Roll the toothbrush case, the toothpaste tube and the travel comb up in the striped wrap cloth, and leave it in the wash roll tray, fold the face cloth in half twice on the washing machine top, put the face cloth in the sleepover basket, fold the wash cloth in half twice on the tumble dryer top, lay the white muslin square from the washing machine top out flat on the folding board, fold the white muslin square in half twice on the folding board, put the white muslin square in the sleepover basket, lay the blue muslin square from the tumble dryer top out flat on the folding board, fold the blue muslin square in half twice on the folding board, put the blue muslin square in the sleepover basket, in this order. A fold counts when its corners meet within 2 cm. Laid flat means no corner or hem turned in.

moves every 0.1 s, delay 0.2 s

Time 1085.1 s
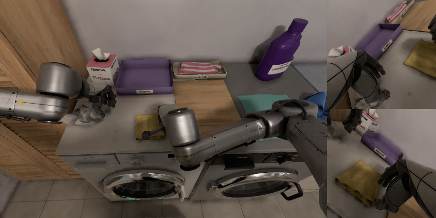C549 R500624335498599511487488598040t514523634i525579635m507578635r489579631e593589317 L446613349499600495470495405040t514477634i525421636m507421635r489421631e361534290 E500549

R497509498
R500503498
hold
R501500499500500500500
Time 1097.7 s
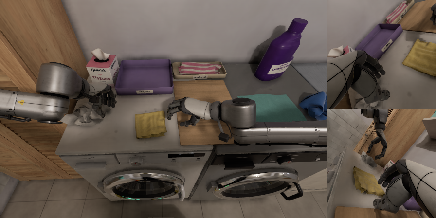C549 R513621342456587521420451536039t514523634i525578635m507579635r489579631e634573291 L446613349499600495470495405040t514477634i525421636m507421635r489421631e361535290 E500549

R493499500495516495500m500499500
R492499500495516494500t500501500e486497519
R493500500495515494500t500504500i500498500e483496521
R493500501495515494500t500501500i500499500e482501520
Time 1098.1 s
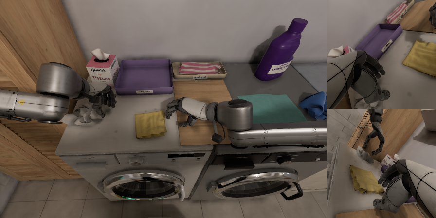C549 R511622342463590522425457550039t514523634i525578635m507578635r489578631e632574294 L446613349499600495470495405040t514477634i525421636m507421635r489421631e361535290 E500549

R493500501495515494500t500502500i500498500m500499500e480504520
R493500500495515494500t500499500i501500500m500501500r500499500e477504521
R493499501495515494500m500499500e475502522
R493500501495516494500m500501500e473504522
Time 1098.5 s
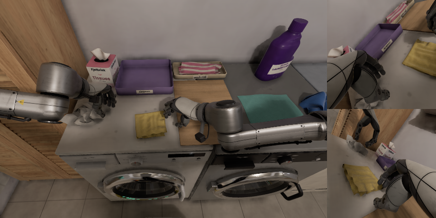C549 R509622343475595521435468569036t514525634i525577635m507577635r489578631e625574302 L446613349499600495470495405040t514477634i525421636m507421635r489421631e361534290 E500549

R493501500495516494500m500499500e472503522
R493501500495515495500i499500500
R494501500495515496500
R495502500495516497500
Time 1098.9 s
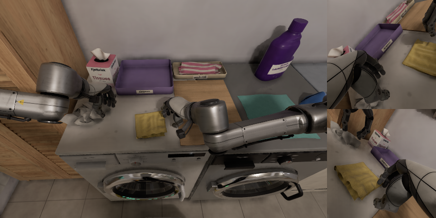C549 R506623343487598518450478584037t514524634i526577635m507578635r489577631e615575311 L446613349499600495470495405040t514477634i525421636m507421635r489421631e361534290 E500549

R495503499494516497500
R495503499494516497500
R495504500494515498500
R496506500495513498500e479506508
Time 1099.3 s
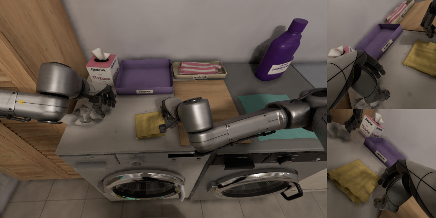C549 R505624343495599512470487595036t514524634i525577635m507577635r489577631e604578317 L446613349499600495470495405040t514477634i525421636m507421635r489421631e361534290 E500549

R498512499497508498500e486506504
R499516499499503499500e494509499
R501512499e499508497
Re501502499
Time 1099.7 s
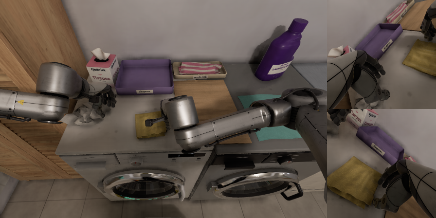C549 R503627343499600505487495599036t514524634i524577635m507577635r489577631e596581320 L446613349499600495470495405040t514477634i525421636m507421635r489421631e362534290 E500549

R501500499
hold
R500500499
R501501499
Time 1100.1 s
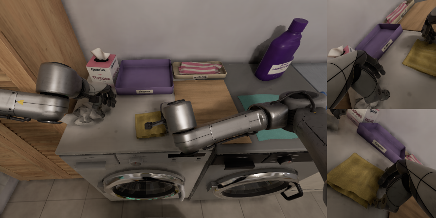C549 R503630343500600505488495599036t514524634i524577635m507577635r489577631e595583319 L446613349499600495470495405040t514477634i525421636m507421635r489421631e361534290 E500549

R501503499
R501504499
R501503499
R501503499r500499500
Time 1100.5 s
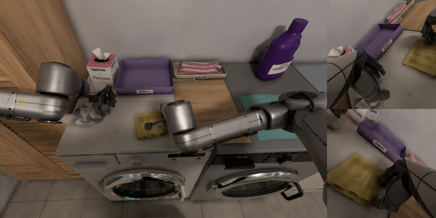C549 R503631343500600505488495599036t514524634i524577635m507577635r489577631e596583319 L446613349499600495470495405040t514477634i525421636m507421635r489421631e361534290 E500549

Rt500504500i500497500m500499500r500495500
Rt500507499i500496499m500498499
R501502500t500507499i500496499r500496500
Rt500505500m500498500r500497500
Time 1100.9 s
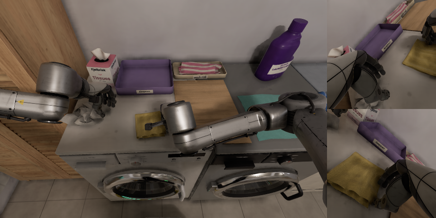C548 R503632343500600504488496599035t514525634i524576635m507577635r489576631e596583319 L446613349499600495470495405040t514477634i525421636m507421635r489421631e361534291 E500549

Rt499500500
R501501499t499498501i500500501
Rr500499500
Rr500499500
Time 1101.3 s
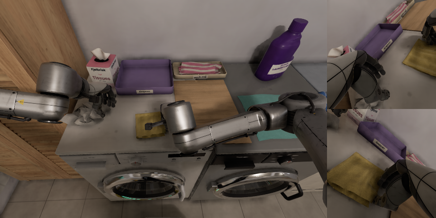C549 R503632344500600504488496599026t515531633i524573635m507574635r489570631e596583319 L446613349499600495470495405040t514477634i525421636m507421635r489421631e361534290 E500549

Rm500499500r500498500
hold
R501502499499500500500
R501502499498500500500
Rt499497501r500499500
hold
R501502499
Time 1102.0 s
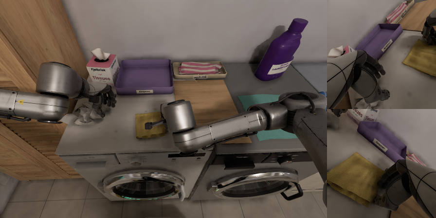C549 R503632344499600503488497599026t515531633i524572635m507573635r489568631e596583319 L446613349499600495470495405040t514477634i525421636m507421635r489421631e361534290 E500549

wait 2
Rr500501500
R501502497t499496500i500503500m500502500r500505500
Rt499495500m500503500r500508500
R501502496t499492500i500506500m500506500r500511500
R502502496t499495501i501503501m500502501r500506500
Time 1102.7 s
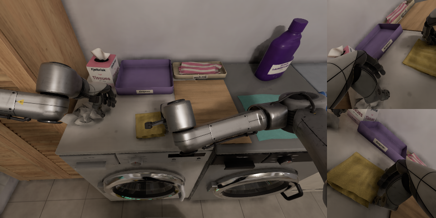C549 R503632343499600503488497599028t515530634i524574635m507574635r489571631e596583319 L446613349499600495470495405040t514477634i525421636m507421635r489421631e361534290 E500549

R502502496t499492501i501506501m500504501r500505500
Rt499492501i501506500m500502500
R501502498t499492501
Ri500504500
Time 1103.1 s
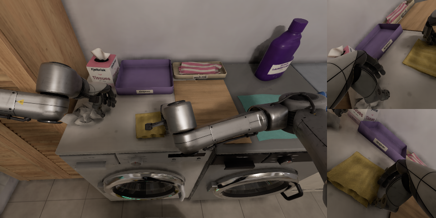C549 R503632342499600503488497599038t514524634i525578636m507579636r489580631e596584319 L446613349499600495470495405040t514477634i525421636m507421635r489421631e361534290 E500549

Rt499494500
hold
Ri500501500
Ri500499500
Rt500501500m500499500r500497500
Rt500507500i500496500m500498500r500495500
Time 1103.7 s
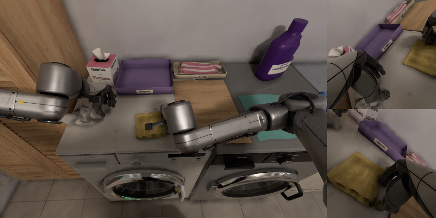C549 R503632342500600503488497599044t514521634i525582635m507580635r489581631e596584319 L446613349499600495470495405040t514477634i525421636m507421635r489421631e361534290 E500549

R502494499501499500500t501510499i499495500m500497500
R504485498502497500500t501509499r500497500
R506480498504493500500t500507499i500495499m500497499r500497500
R508480497506489501500t499494501i501502500m500502500r500504500
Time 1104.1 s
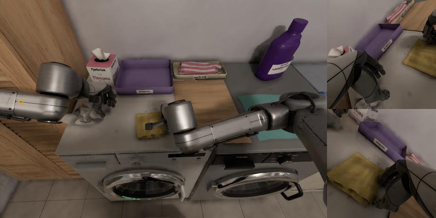C549 R503630342500600503487497599034t515528633i524578635m507577635r489576631e596583319 L446613349499600495470495405040t514477634i525421636m507421635r489421631e361534290 E500549

R508486497507486503500
R499504499498503500500
R496509500i500501500
hold
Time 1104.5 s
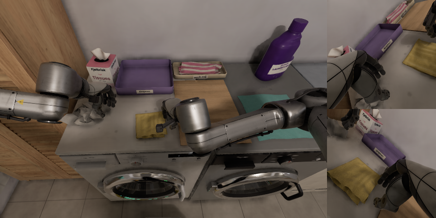C549 R506624342497599511473489596038t514524634i525578635m507579635r489579631e603579317 L446613349499600495470495405040t514477634i525421636m507421635r489421631e361534290 E500549

hold
hold
R498499493501507500500i500499500m500499500r500499500
R495500488500514500500e477512505
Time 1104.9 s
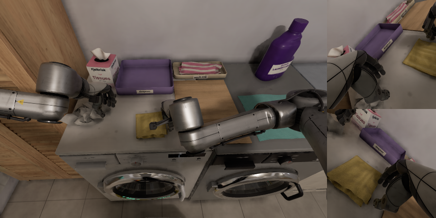C549 R505626342499600506481494598040t514523634i525579635m507579635r489580631e599581318 L446613349499600495470495405040t514477634i525421636m507421635r489421631e362534290 E500549

R492501486500517500500e471514506
R492500486500517499500t500501500
R493501486500515499500
R495503488500513500500e477512501
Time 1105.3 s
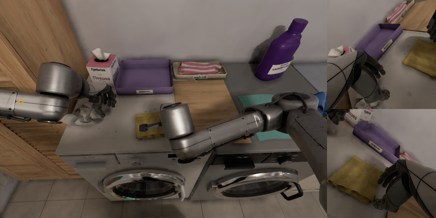C549 R502626338500600506500494600039t514523634i525578635m507578635r489579631e592585320 L446613349499600495470495405040t514477634i525421636m507421635r489421631e361534290 E500549

R497509492500508500500e487502503
R499513497e496492505
R501509499e500492504
Re501495502
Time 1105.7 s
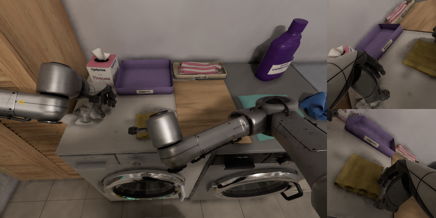C549 R500629334501600506515494599038t514524634i525578635m507578635r489579631e583589321 L446613349499600495470495405040t514477634i525421636m507421635r489421631e362534290 E500549

hold
hold
hold
R501501499
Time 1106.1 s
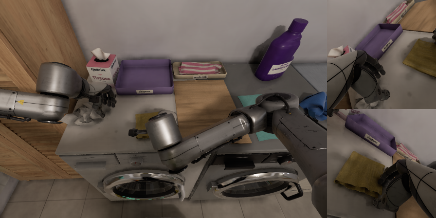C549 R500631334501600506515494599038t514524634i525578635m507578635r489579631e582587322 L446613349499600495470495405040t514477634i525421636m507421635r489421631e361534290 E500549

R501503499
R501503499
R501503499
hold
Rt500499500
